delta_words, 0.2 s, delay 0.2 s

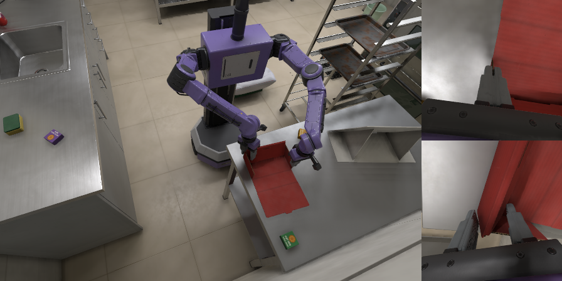R 219 949 502, 15 98 -15, 70 -21 -68, 46. L 437 948 456, 2 100 0, -96 2 -27, 2. Base. Camera 1802, 3 85 52, 100 -3 0

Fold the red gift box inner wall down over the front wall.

R right 22 down 7 away 9 tipaway 2 cw 29 tipright 2 close 10 L left 4 down 1 tipleft 1 close 2 B500500500
